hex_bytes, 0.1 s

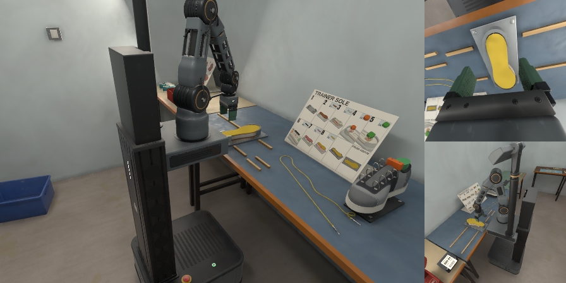R 82 449 1176, 0 100 0, -41 0 91, 84. Base. Camera 599, 0 45 89, 100 -1 0

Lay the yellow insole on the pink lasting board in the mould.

done
